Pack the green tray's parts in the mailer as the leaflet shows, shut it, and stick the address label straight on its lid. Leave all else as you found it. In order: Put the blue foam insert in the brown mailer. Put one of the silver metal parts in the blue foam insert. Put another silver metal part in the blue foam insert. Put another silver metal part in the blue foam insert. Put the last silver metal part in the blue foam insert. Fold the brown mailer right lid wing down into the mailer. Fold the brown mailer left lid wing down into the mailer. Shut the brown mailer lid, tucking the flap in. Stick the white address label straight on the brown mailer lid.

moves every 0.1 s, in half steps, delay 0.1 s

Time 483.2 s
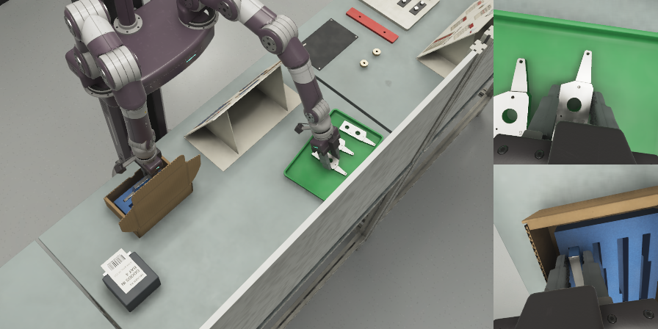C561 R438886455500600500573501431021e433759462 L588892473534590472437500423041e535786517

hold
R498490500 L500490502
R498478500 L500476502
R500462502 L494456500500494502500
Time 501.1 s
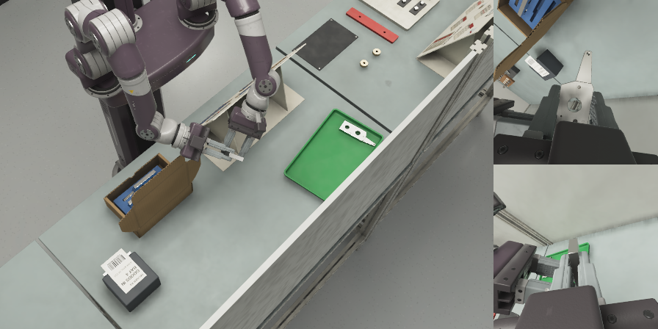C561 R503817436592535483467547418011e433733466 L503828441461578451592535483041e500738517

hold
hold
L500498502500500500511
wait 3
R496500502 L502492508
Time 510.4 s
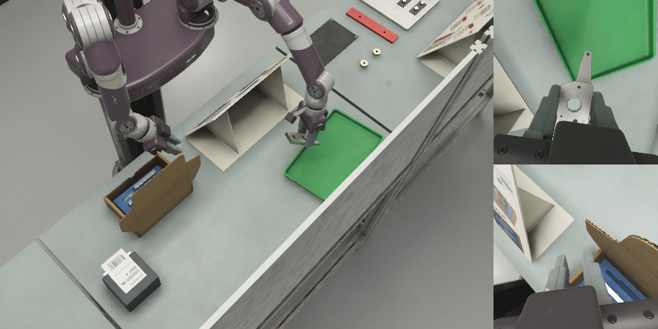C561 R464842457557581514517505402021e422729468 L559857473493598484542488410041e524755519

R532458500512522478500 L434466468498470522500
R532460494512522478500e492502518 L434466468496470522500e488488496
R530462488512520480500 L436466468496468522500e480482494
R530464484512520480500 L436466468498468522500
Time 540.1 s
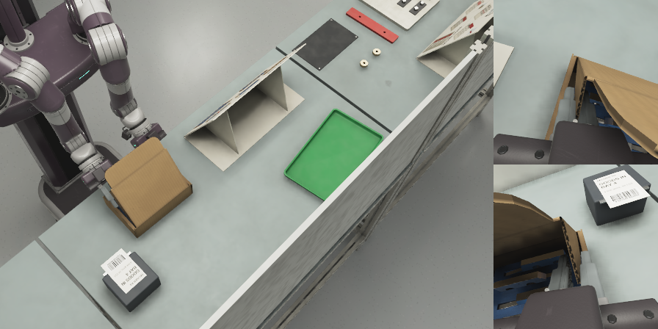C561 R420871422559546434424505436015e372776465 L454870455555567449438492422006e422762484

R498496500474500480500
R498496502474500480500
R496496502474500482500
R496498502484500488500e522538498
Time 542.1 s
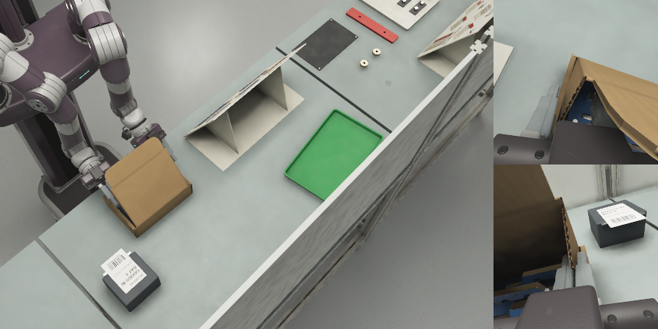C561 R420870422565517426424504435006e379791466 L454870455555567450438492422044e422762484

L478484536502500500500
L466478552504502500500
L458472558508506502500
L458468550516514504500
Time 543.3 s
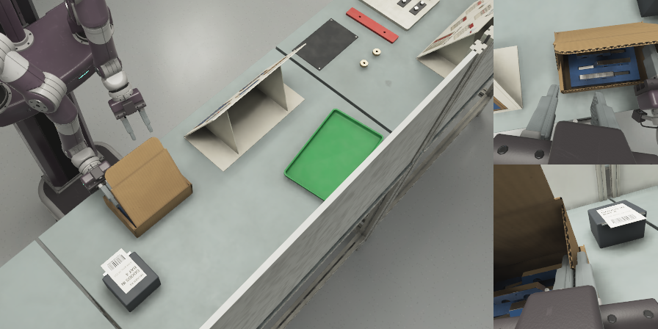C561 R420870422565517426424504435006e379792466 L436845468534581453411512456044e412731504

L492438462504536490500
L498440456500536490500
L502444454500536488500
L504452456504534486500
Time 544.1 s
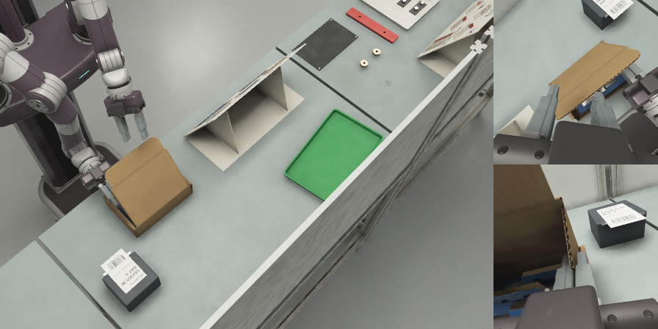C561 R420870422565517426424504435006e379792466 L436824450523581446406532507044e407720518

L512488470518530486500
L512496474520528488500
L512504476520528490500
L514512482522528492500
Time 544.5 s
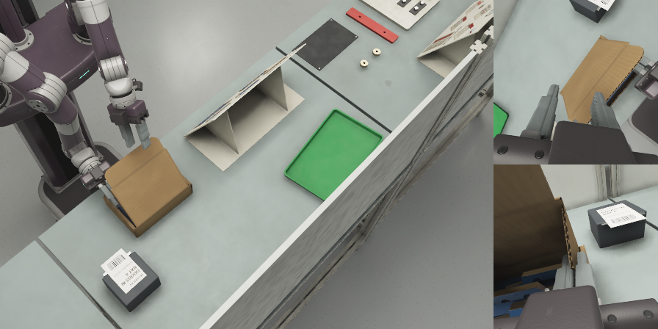C561 R420870422565517426424504435006e379792466 L439823443521586453413538532044e408721514

L514520488524526494500
L514528494524524492500
L514532498524522488500
L516536502524520482500
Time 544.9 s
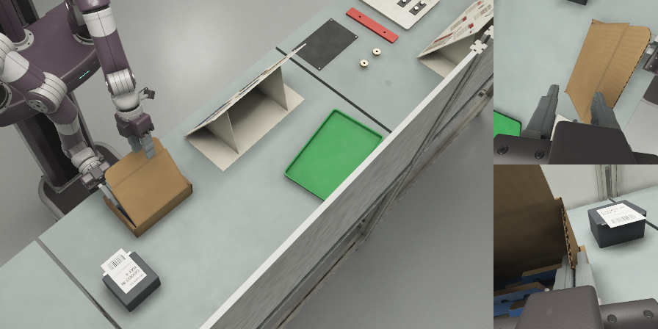C561 R420870422565517426424504435006e379792466 L442828440517593466424534555044e411726507

L516534504520518480500
L508520504510510488500
hold
L500498502500500498500
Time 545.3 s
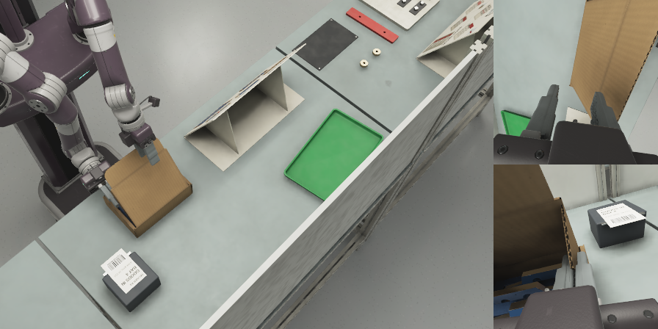C561 R420870422565517426424504435006e379792466 L445834441524594475434534567044e412730501

hold
hold
L492506508500500502500
L484514516502500502500
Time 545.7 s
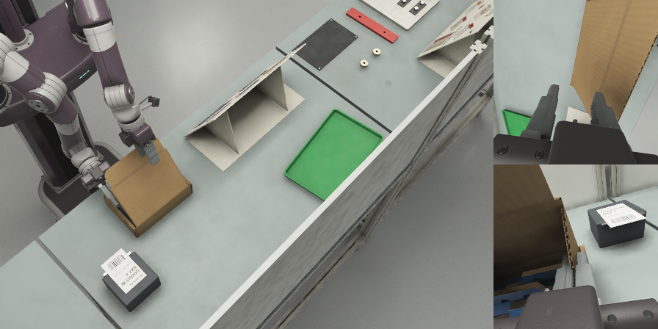C561 R420870422565517426424504435006e379792466 L445834441524594476434534567044e412731501

L480522522504500502500
L476528524504500504500
L478534524
L480536522
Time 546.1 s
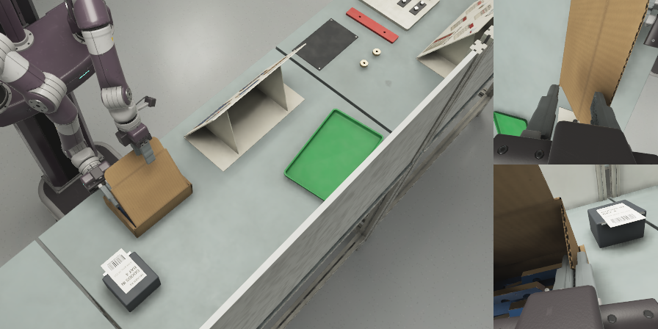C561 R420870422565517426424504435006e379792466 L441840445522595478433531568044e412731500

L484540518
L490542512
L496542504
L502540496
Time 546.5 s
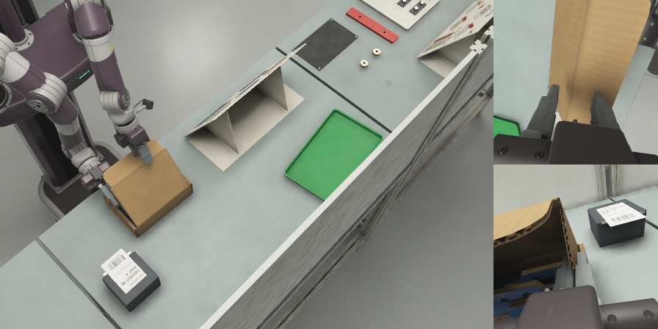C561 R420871422565517426424504435006e379792466 L438848448522595478433531568044e412734497

L506536492
L508534490
L510534490
L512530490
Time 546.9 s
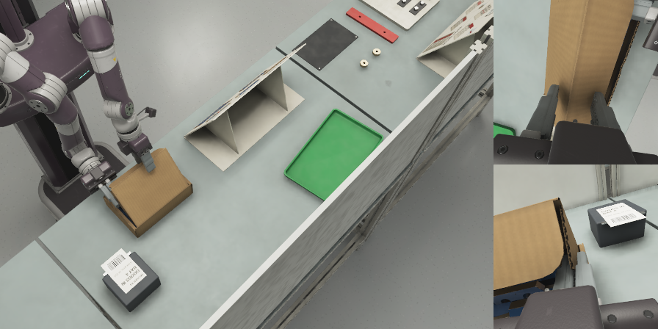C561 R420870422565517426424504435006e379792466 L440855446521595478433531568044e414740493

L508518494
L504508498
L502504500500500500497
hold
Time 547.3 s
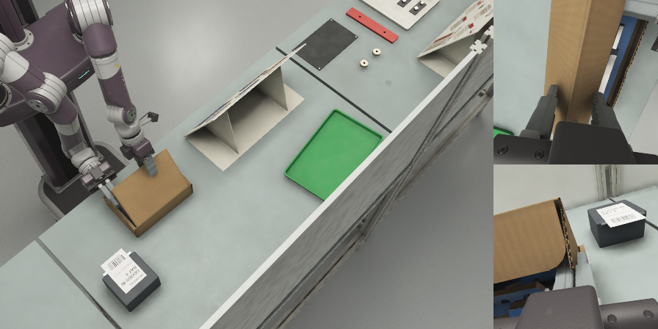C561 R420870422565517426424504435006e379792466 L441858445522595478433531568045e415743491

L500502502500500500496
L500502502500500500490
hold
L498504504500500500507
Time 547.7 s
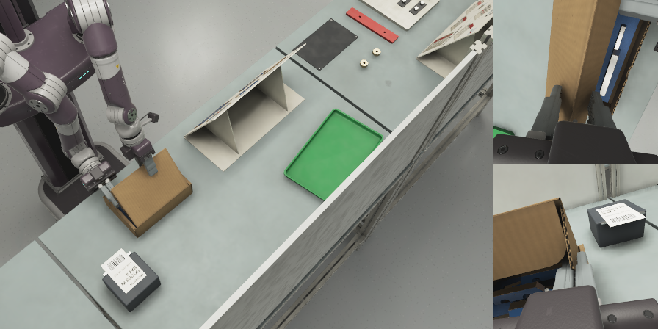C561 R420870422565517426424504435006e379792466 L441858444522595477433531568037e415743491

hold
hold
L500500502500500500497
hold
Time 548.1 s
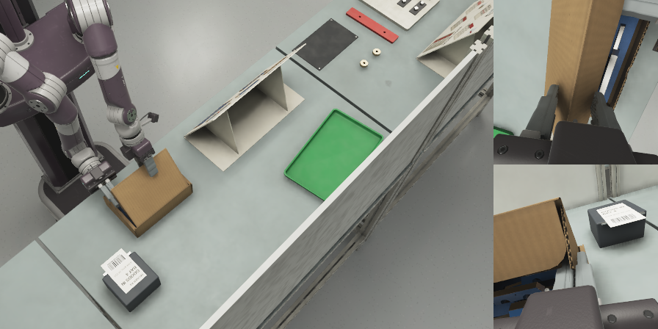C561 R420870422565517426424504435006e379792466 L441858445522595478433531568045e415743491

hold
hold
R500498502500500500516 L502498500502498500490
R498498504 L502496498502498500490
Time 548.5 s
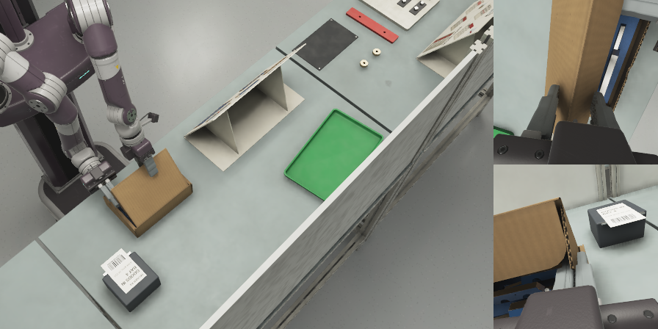C561 R420870422565517426424504435006e379792466 L441858444522595477433532567036e415743491

R486496516 L500498500500498500500
R476496528e510496516
R484496520 L500500502
R496498506500500500500
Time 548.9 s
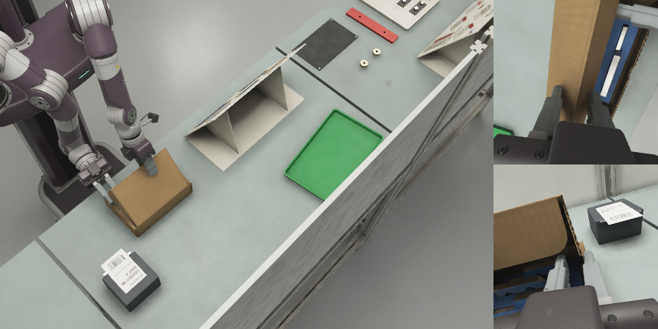C561 R417870426565517426425504435022e379791468 L442858444522595478432531567035e415743490

hold
hold
L500498502
hold
hold
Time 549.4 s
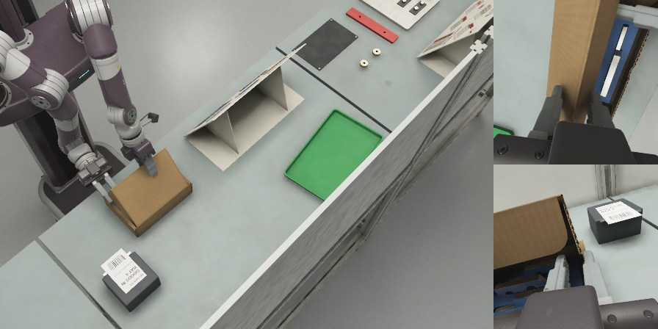C561 R417870426565518426424504435022e380791469 L442858444522595478432531567035e415743490

hold
hold
R466494514e504498504 L498500502
R432490520e506500502 L498502504
R420488497496498504500e496504470 L494510510498500498500e502502500
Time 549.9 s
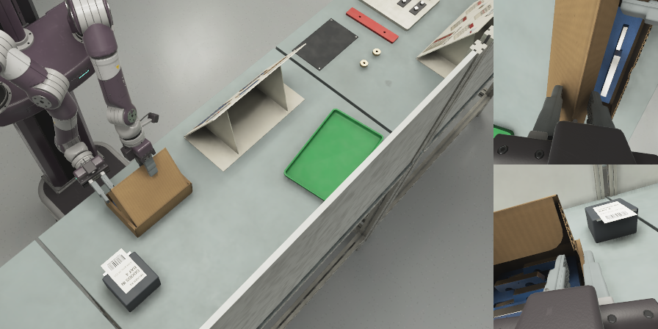C561 R412869427565518426425504435022e380791469 L442858444522595478432531567035e415743490

R424486467490496508500 L488520514496500494500
R454484462484496514500 L484528516492500490500
R486486468480494518500 L482532518488500488500
R502484472478494522500 L482534518484500486500
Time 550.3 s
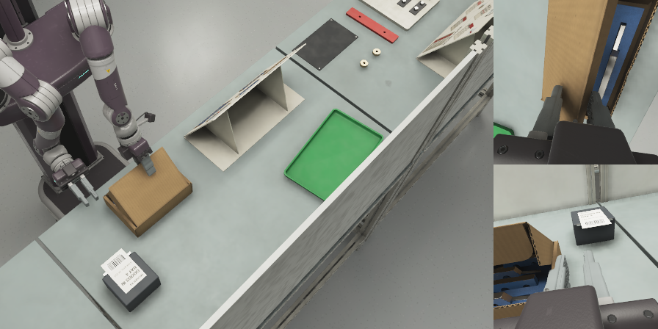C561 R400866421566517427427493432022e377790459 L439862446528592474434538565035e413747493

R506484470476494524500 L484536516484500484500
R508484468474492526500 L486534516486502488500
R508486466474492526500 L488532514492502494500
R508488466474492526500 L490524510
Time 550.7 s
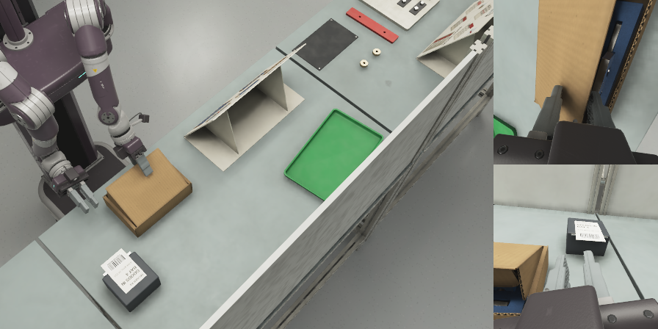C561 R402863415567516428434467432022e374787450 L437870449536586464439552560035e406760505

R508492468474492526500 L494512506
R508494470474492526500
R508494470476492526500
R506496470476492528500
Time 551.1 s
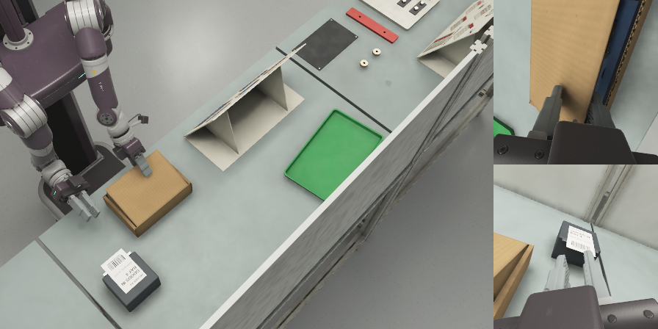C561 R404862407569515429448442437022e371786444 L436872450537585463439552560035e404763507

R506496470474492528500
R506496472476492526500
R506496472476492526500
R506496474474492526500
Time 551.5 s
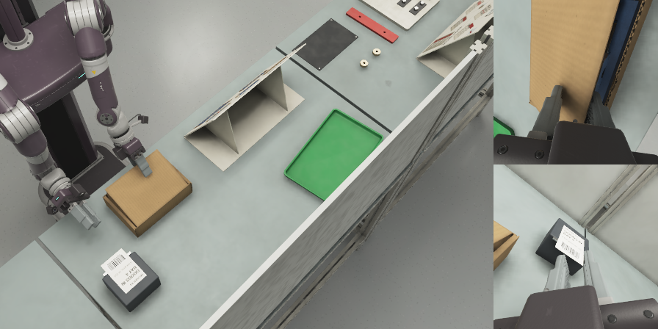C561 R406862401570515430465422448022e368784439 L436872450537585463439552560035e404763507

R506496474474492526500
R506496474476492526500
R506496476476492528500
R506494476474492528500
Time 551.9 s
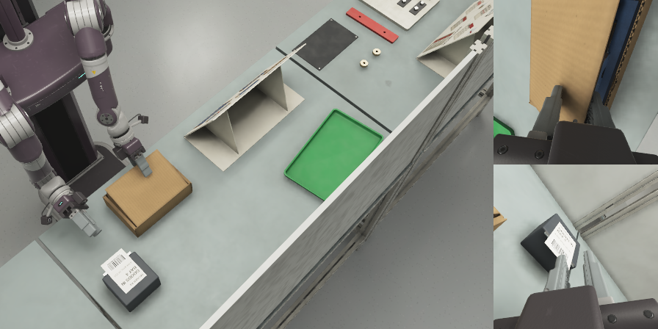C561 R407861394571516432485408463022e366784435 L436872450537585463439552560035e404763507

R506492476474492526500
R506494476476492526500
R506494476476492526500
R504496482480494520500
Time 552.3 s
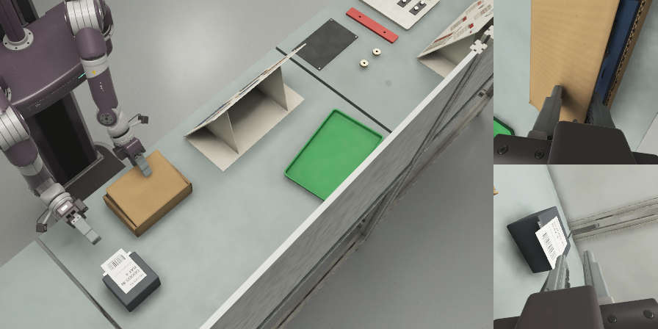C561 R409860389573517433506402482022e364782432 L436872450537585463439552560035e404763507

hold
R500496502498500502500
hold
hold
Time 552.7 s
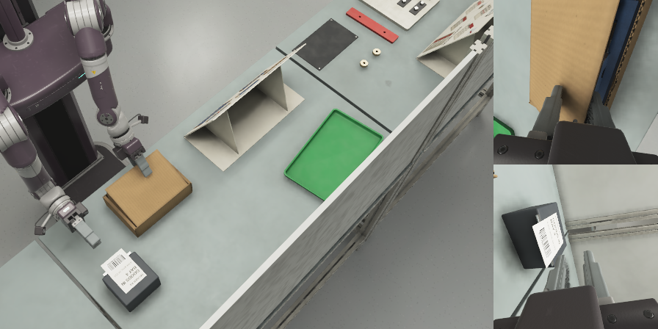C561 R410860387573517433513401489022e363782431 L436872450537585463439552560035e404763507

hold
R502516502 L490498512508500508514
R506534500 L482496520514500514500
R510548498500502500500 L480504522516500516500
R512556498 L480514520516500514500
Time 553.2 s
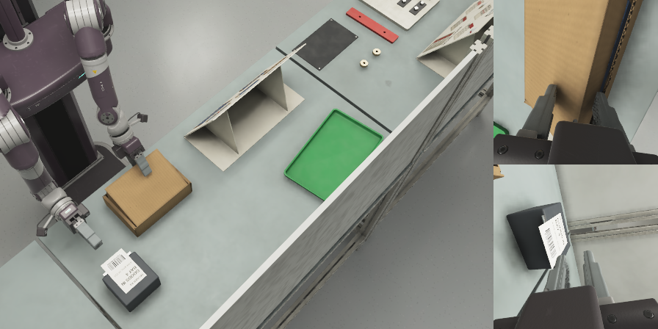C561 R411864387573517434513401488022e364786431 L434871452533589468437546562050e405760504

R514550496 L484528518512500510500
R516536492500502500500 L490534512506500506500
R516518488 L494534510504500504500
R518506486 L496528508
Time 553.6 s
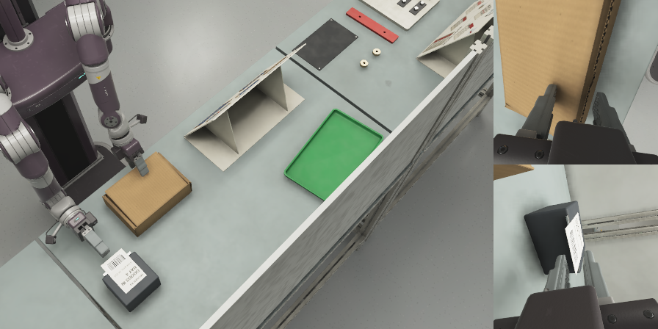C561 R414875385572517433512401488022e367797431 L431877454526593475434536566050e407760498

R518500484 L498518506
R518498484
R512498492 L498500504
hold
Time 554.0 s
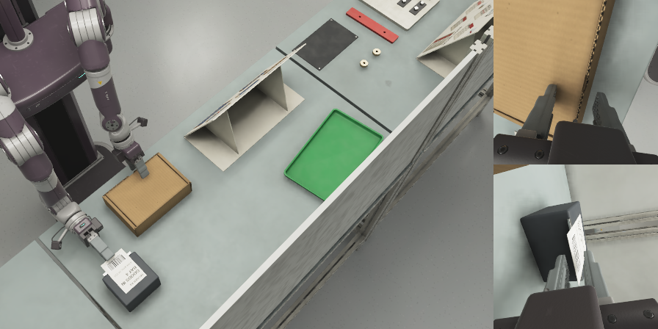C561 R418876381572517432512401488022e368798430 L431881455525594476433535566050e408763498

hold
hold
R498498502500500500478
hold
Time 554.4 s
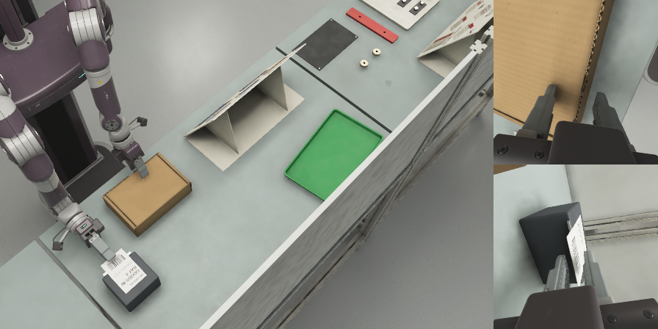C561 R419876381572517432512401488022e368798430 L430881455525594476433535566050e408763498

hold
hold
hold
hold
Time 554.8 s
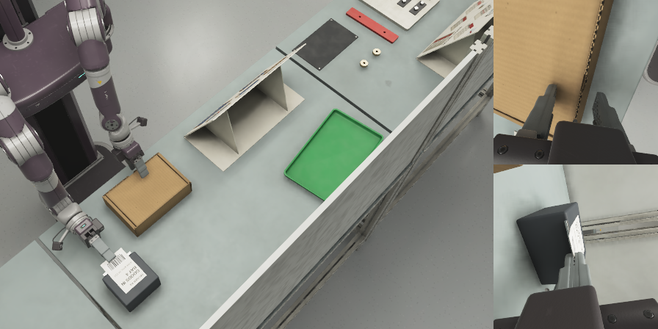C561 R419875381572516432511401489000e368798430 L430881455525594476433535566050e408763497

R500502502 L500498502
R500492502 L500490504
R502480500 L498478504
R504462500 L494466506500500502500
R504452498 L494460508
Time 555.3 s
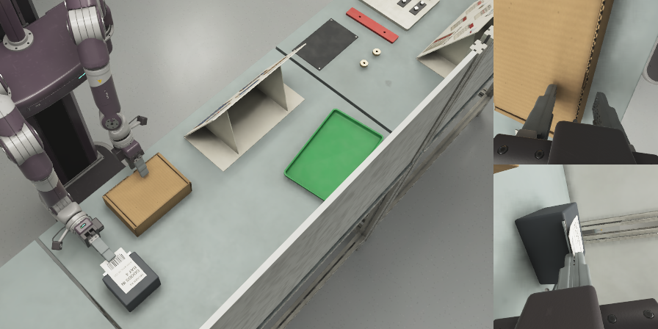C561 R419874381572517432512401488000e368796430 L430879455525594476433535566049e407761498

R504450500 L506460504496494506500
R506450506 L520464494494488514500
R512454536 L532476486492486518500
R516462570500500500500 L538490484492484520500
